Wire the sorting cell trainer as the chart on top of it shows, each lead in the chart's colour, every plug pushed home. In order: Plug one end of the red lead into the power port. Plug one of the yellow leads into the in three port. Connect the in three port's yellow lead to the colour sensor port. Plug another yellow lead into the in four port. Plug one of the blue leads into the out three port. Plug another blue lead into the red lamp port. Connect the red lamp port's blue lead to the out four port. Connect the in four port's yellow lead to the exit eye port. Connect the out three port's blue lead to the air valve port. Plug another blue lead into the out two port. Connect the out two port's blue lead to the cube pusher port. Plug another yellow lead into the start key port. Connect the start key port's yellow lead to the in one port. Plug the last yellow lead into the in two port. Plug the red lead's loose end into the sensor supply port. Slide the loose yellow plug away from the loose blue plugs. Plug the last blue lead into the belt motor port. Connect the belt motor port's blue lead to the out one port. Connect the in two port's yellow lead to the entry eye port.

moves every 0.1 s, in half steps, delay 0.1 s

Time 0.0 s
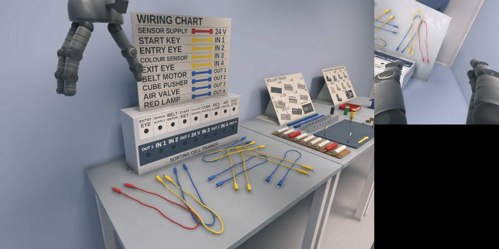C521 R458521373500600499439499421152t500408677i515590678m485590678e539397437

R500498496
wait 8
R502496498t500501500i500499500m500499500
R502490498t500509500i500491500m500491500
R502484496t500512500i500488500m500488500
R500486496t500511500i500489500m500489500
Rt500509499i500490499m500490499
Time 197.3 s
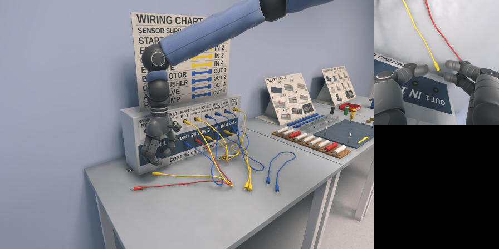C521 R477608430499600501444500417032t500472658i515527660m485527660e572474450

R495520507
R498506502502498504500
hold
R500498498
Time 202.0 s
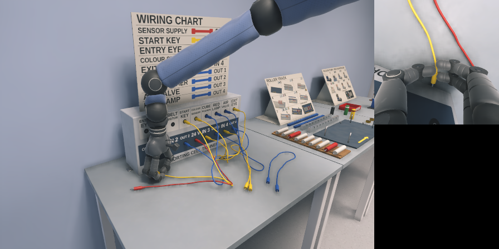C521 R476624432500600500447500415000t500488657i515507659m485511660e569482446

R501464492500506500500t500505498i500497499m500494498
R503446484502514502500t500503499i500498500
R504432478502522504500t500504498i500498499e515474515
R512428479502528504500t500502499i500499499m500495498e522468518
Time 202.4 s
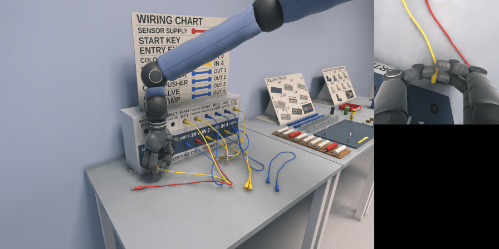C521 R477614429498600501439500421000t500487658i515507660m485510661e572477449

R518434482502532504500t500503499
R526452496502526502500
R533472509502518500500
R532492521502510500500
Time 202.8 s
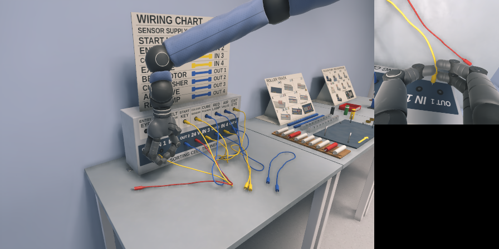C521 R482604429497600504426500433000t500487659i515508660m485510661e579473453

R526504524
R518506516
R509504509
hold
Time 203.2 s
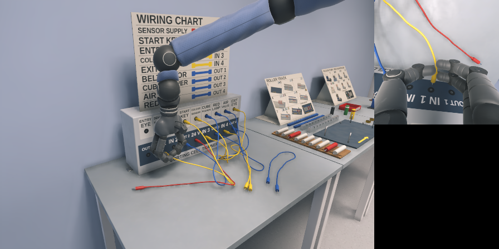C521 R485605433497600504425500434000t500487659i515508660m485510661e583473454

R502500500
hold
hold
hold
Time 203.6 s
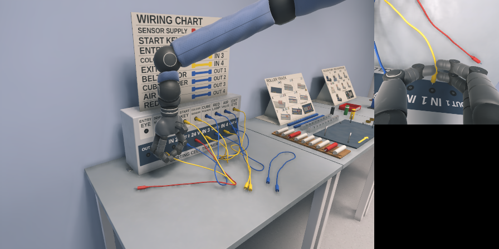C521 R486605433497600504425500434000t500487659i515508660m485510661e584473454

hold
hold
R498496498
R496496502500498500500
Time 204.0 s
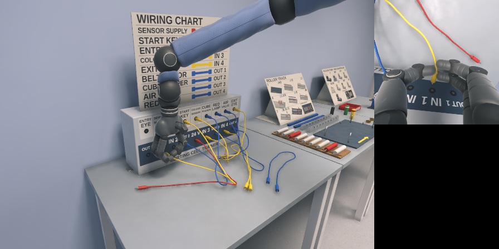C521 R486605433497600504425500434000t500487659i515508660m485510661e584473454

R494496505
R495496507500496502500
R493496507
R493496509502498502500
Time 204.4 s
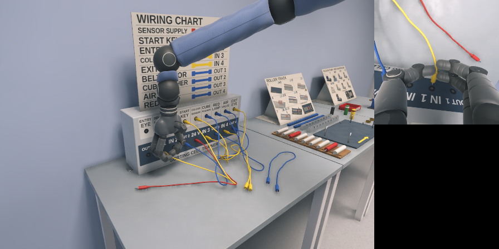C521 R484605435496600504426499433000t500487659i515508660m485510661e583473454

R495498507502498500500
R494500505
R494502505
R496500504
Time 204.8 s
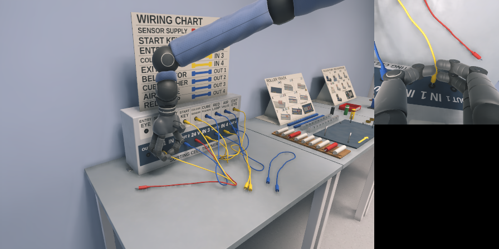C521 R483606437496600504427500432000t500487659i515508660m485510661e582473454

R499498506
R497496508
R497496508
R495496509
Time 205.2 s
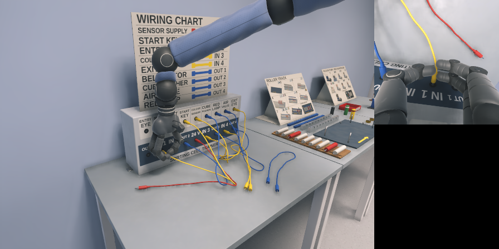C521 R482606438496600504427500432000t500487659i515508660m485510661e582473454

R497496506
hold
hold
R496496504
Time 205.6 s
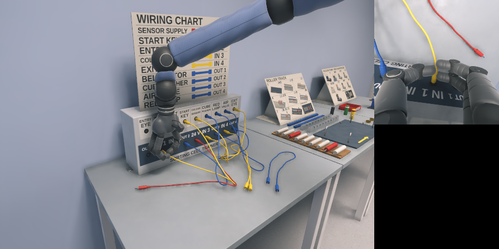C521 R482606439496600504427500432000t500487659i515507660m485510661e582473454

R496494504
R495494509
R491494511
R489494513
R489494513
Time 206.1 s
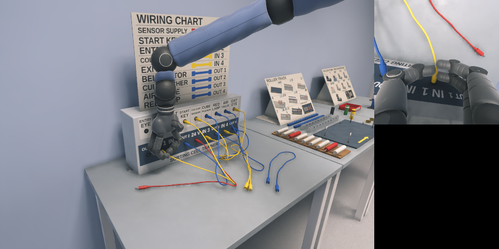C521 R481606440496600504427500432000t500487659i515507660m485511661e581473453

R493496511
hold
hold
R493496509t500502499i500499500m500496498
R495496507t500499499i500503500m500500498
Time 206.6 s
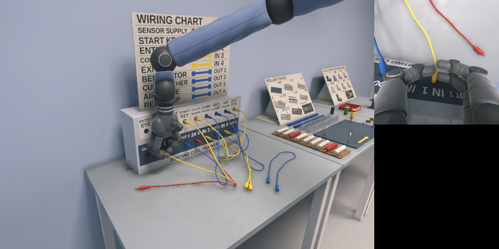C521 R481606440496600504427500432000t500487659i515508660m485511661e581474453

R496496504t500495500i500508501m500505499
R498494502t500494500i500509500m500506499
R500492500t500494500i500509500m500506500
R503490494i500505500e498494500
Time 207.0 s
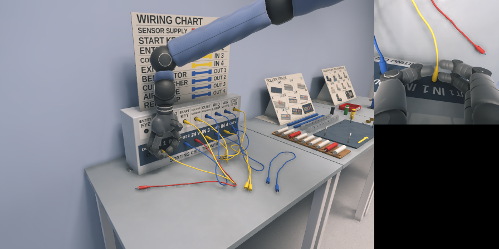C521 R481606441496600504427500432012t500482659i515516660m485516660e581473454

R507480489500496500500t500499500i500502500e504486504
R509470485500490500500
R520464472498480500500i500499500
R528462457498470500500
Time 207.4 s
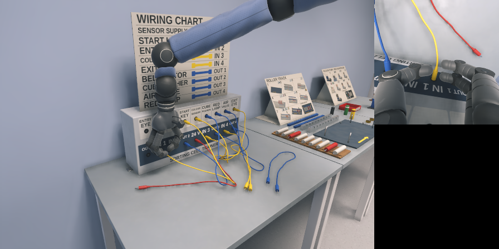C521 R483601438495600504432499427015t500481659i515518660m485518660e584469455

R541464442496458500500m500499500
R550466429496448500500t500496500i500504500m500504500
R560470430494442499500t500487501i500513500m500512500e535474515
R568472434494440499500t500481504i500521506m500521506e537472515
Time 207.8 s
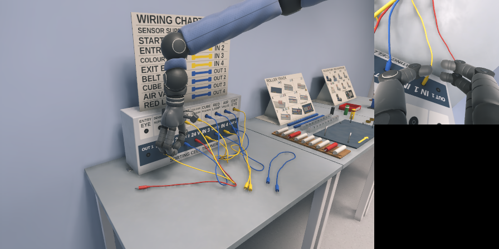C521 R493594425494600500462497408022t500477659i515521660m485521660e591464459

R576480447494440499500t500481512i500521516m500521516
R582490454494440497500t500482517
R589502462494440497500m500506509
R591512466496440496500i500505505m500505505e549494512
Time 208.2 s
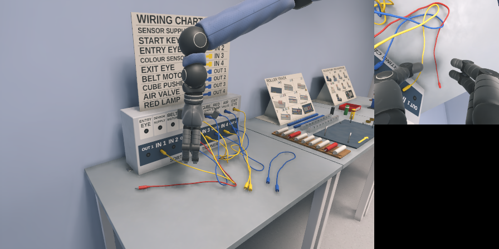C521 R510592415496600494504494400066t500454675i515542675m485543676e602460462

R592520470496440496500
R589522468495442494500m500503502
R593524467495442494500t500500499
R591522466496440496500e537504505
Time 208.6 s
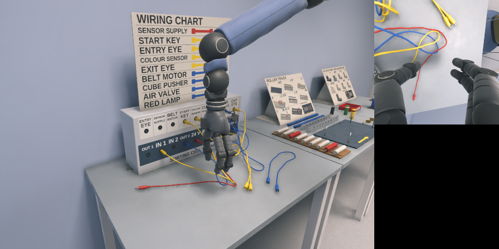C521 R529597409502600492546492411072t500452677i515546678m485546678e611461464

R593524467497440494500e528504503
R589524468497442494500e522506502
R589526468497442494500e522508502
R587526468499442494500e518510502
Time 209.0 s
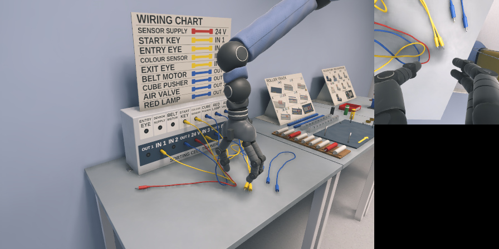C521 R549603403509599492578488439072t500452677i515546678m485546678e616461464

R572524473500452496500e514512501
R552524479500462496500
R535518485500476496500
R517512490500488498500
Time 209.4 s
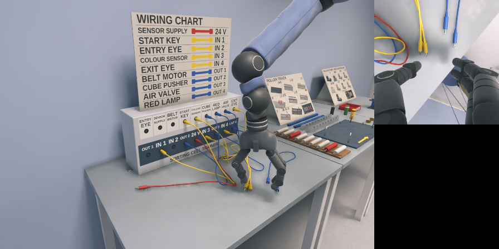C521 R561608399513599495592486464072t500452677i515546678m485546678e617464464

R508506495500494500500
hold
hold
hold
hold
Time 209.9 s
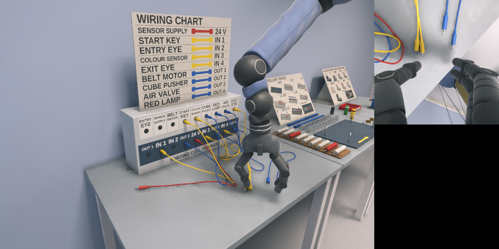C521 R562609399513599495593486467072t500452677i515546678m485546678e617465464

R502508500500504496500
R504520500499508494500
R504528500499508494500
R504528500
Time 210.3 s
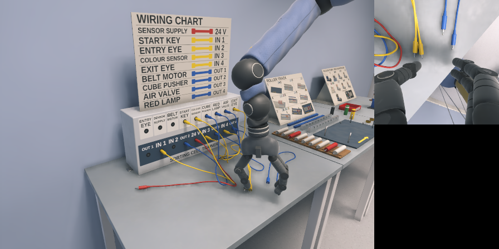C521 R563613399516599494591483463072t500452677i515546678m485546678e616467464

R502524502500502498500
R502516502
R506508503
R513502507
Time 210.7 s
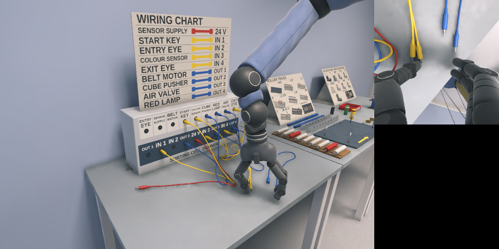C521 R563617400516598494591482462072t500452676i515546678m485546678e616469463

R523502508
R529502507e543508504
R533502507e556520503
R533502507
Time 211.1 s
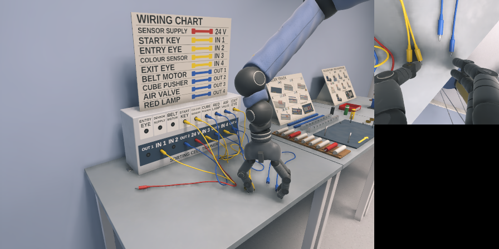C521 R568617402516599494591483462072t500452676i515546678m485546678e624471464

R525502508
R512502505
R499502506
R489500509
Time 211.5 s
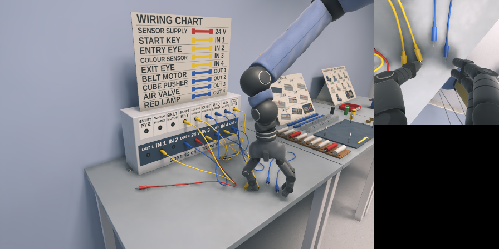C521 R570617404515599494591483462071t500453676i515546678m485546678e627471464

R489500515
R499500516
R513500511t500497501
R522500504
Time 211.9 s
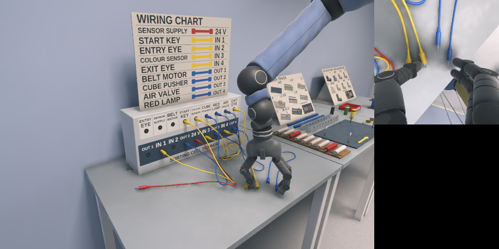C521 R570617407516599494591483462071t500453676i515546678m485546678e629471464

R530502501t500498501
R534502501
R532500499
R524496498
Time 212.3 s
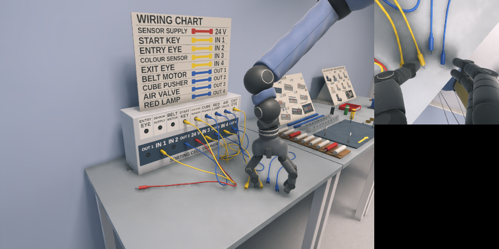C521 R575617408515599494591484462074t500450677i515546678m485546678e635470464

R510484497
R494472499t500504496i500496494m500496494
R480472502500502500500t500509489i500488482m500488482
R472480505500504502500t500512484i500489483
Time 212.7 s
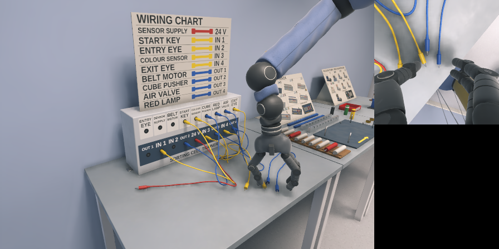C521 R575613408516599494591483462063t500455673i515540672m485540672e635468464

R467488507502506502500t500511485i500490488m500490488
R465492509502506502500t500509491i500491496m500491496e482494502
R463492509502506504500i500497499m500497499e484492501
R465494509502504504500t500503499i500495500m500495500
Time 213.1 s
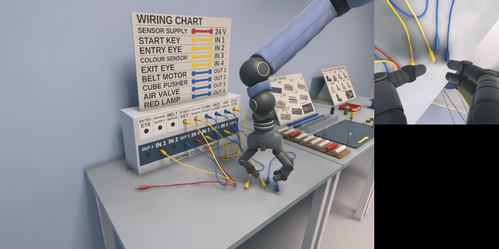C521 R568611410514599494589485458038t500468659i515529660m485529660e632467465

R465496509502504504500t500504500
R465500509502504504500t500498504i500495499m500495499
R465502509502506504500t500503500i500499500m500499500
R467502509
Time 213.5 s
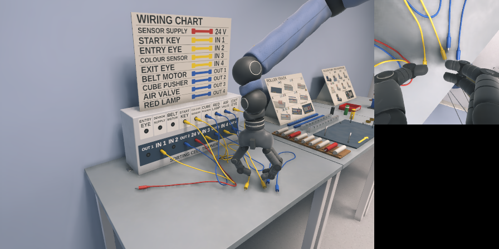C521 R560612413511599495588488455034t500469661i515525660m485526660e628467465

R470502507500504502500m500501500
R478500504500504502500
R490498501
R496498500502500502500
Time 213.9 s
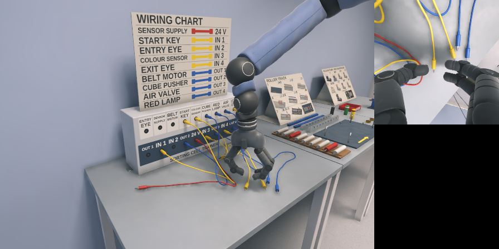C521 R555612414510599495587488453032t500472659i515526660m485526660e625468464

hold
hold
hold
R502504502500500502500t500504500i500495500m500495500
R505514506502498504500
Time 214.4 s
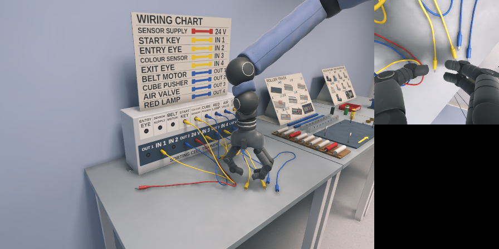C521 R555612414510599495587489453032t500472658i515526660m485526660e626468464

R507524509503498506500t500504500i500495500m500495500
R507530511503496508500t500503500i500495500m500495500e520512498
R507530509t500503500i500495500m500495500
R504528504502498504500t500503500
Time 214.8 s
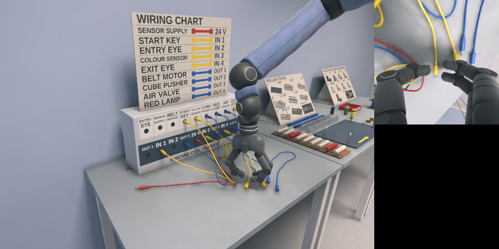C521 R556618417506600497589493454021t500477659i515520660m485520660e628471464

R502522500t500503500i500498500
R500518498t500500499
R500510498t500502498i500497499m500497499
R502506498t500500499i500499500m500499500
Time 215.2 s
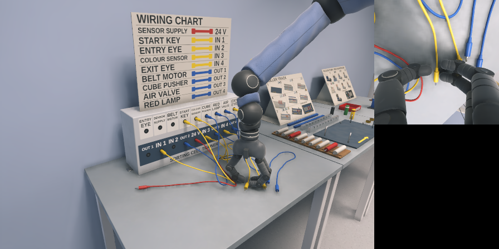C521 R556623417505600498589495455016t500479658i515517660m485517660e628473464

R502502498t500503499i500498499m500498499
Rt500501501i500501500m500501500
Rt500503502i500496501m500496501
Rt500504502i500496501m500496501
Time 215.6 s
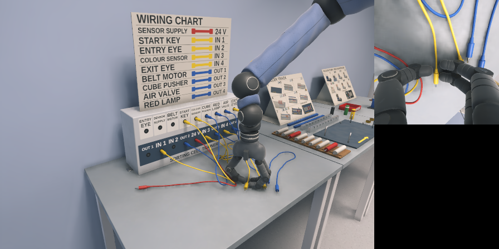C521 R557624418505600498589495455012t500481657i515516660m485516659e628473464

Ri500495500
Rt500504501i500494500m500495500
Rt500499501i500495500m500499500
Rt500499500i500500499m500499499
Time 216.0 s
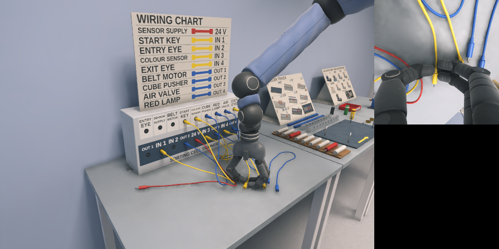C521 R556624418504600498589495455003t500486658i515510660m485512661e629473464

Rt500503499i500498498m500496498
Rt500506497i500496497m500494497
Rt500506498
hold
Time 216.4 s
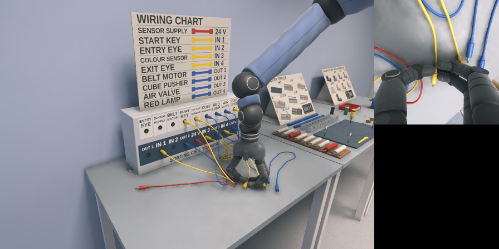C521 R557624418505600498589495455000t500487657i515508659m485511660e629473464

hold
hold
Rm500494498
hold
hold
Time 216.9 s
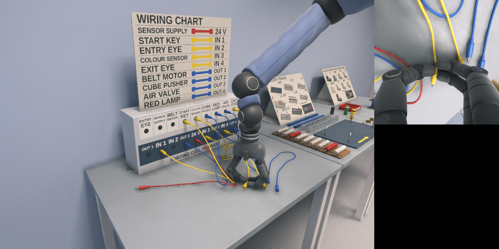C521 R557624418505600498589495455000t500487657i515508659m485510660e629473464

R500496498t500507496i500494497m500492496
R500490498t500509495i500493496m500491495
R498478496500502500500t500508496i500494497m500492496
R494464497500508500500t500504498i500498499m500494497
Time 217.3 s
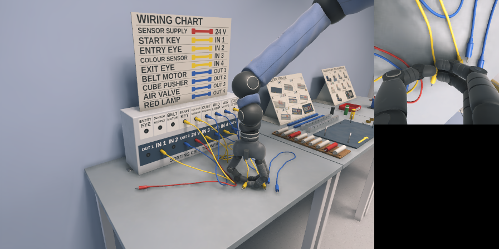C521 R557622417505600497589495454000t500488657i515506658m485510660e629473464

R484450495500518502500t500502500i500499500m500496499
R472442497500530502500
R457440494500540500500i500499500e484476503
R443444491500550500500e472480503
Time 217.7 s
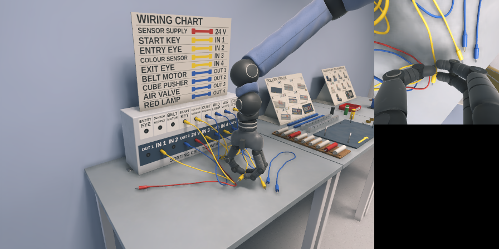C521 R551611417503600497578496438000t500487658i515507660m485510661e629468464

R429450490500556502500e464490499
R423458489500558502500e456494498
R417466491502558502500
R415470490502558502500
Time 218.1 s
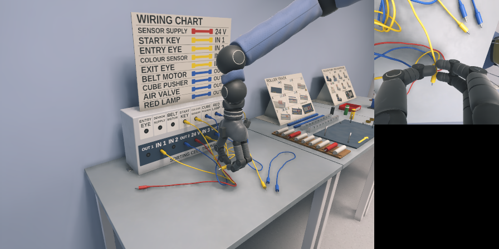C521 R535603415500600496546497411000t500487658i515507660m485510661e619466464

R415474488500558502500
R413472488502560504500
R415476490502558502500e437508488
R415482492502558502500e432504486
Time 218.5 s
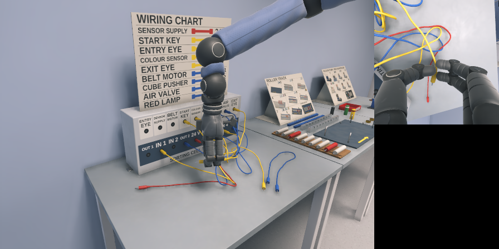C521 R517598413498600497505498400000t500487658i515507660m485510661e606468462

R416488502502560502500
R423492515504558502500
R433494534504558502500
R440498550504558504500
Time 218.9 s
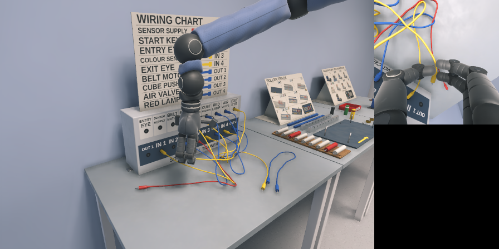C521 R500596417497600500463499407000t500487658i515507660m485510661e594470459

R451500563502556504500
R462500568502552502500e488506495
R482502564502540502500
R499504556504530502500
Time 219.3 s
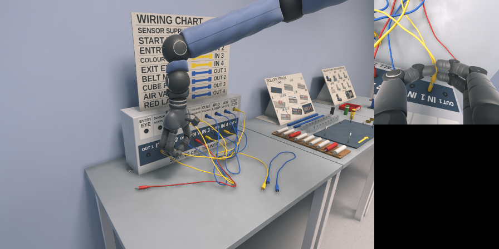C521 R492597431496600502432499427000t500487658i515507660m485510661e591471458

R520512548504518500500
R528520538502508500500
R524526526
R516526519
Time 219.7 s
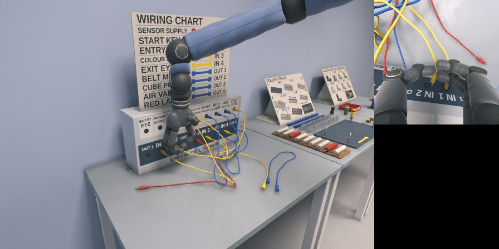C521 R496602440497600504426500433000t500487658i515507660m485510661e596473459

R507518509
R502510502
R500504498
hold
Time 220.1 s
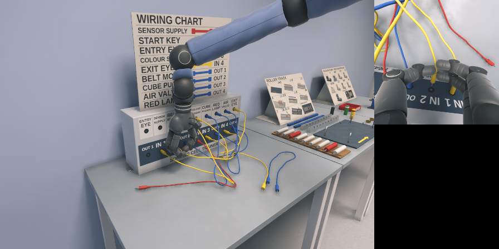C521 R497605441497600504426500433000t500487658i515507660m485510661e597475458

hold
hold
R500498500
R496498502500498500500
R494496505
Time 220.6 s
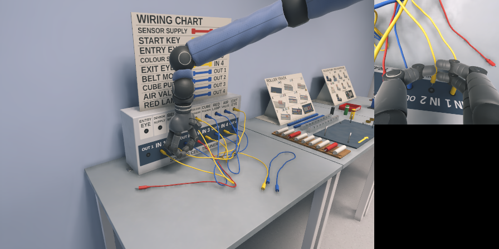C521 R497606442497600504426500432000t500487658i515507660m485510661e597475458

R495496507500498500500
R495496509500498500500
R495498507500498500500
R492498505
